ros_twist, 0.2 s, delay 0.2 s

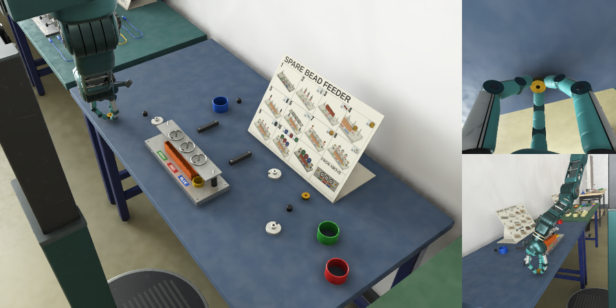R 216 495 20, 0 0 -100, -75 -66 0, 19, tips 0 -20 152, 16 9 152, -13 8 152. Base. Camera -162 -868 1078, 40 61 -69, 82 -57 -1

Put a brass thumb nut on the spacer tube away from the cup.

twist: {linear: {x: 0.089, y: -0.177, z: 0.094}, angular: {x: -0.03, y: 0.02, z: -0.41}}
gripper: {position: 0.005}
thumb: {thumb_x: 0.000, thumb_y: 0.013, thumb_z: -0.007}
index: {index_x: -0.015, index_y: -0.010, index_z: -0.010}
middle: {middle_x: 0.019, middle_y: -0.011, middle_z: -0.013}
cmd_vel: {linear: {x: 0.000, y: 0.000}, angular: {z: 0.00}}
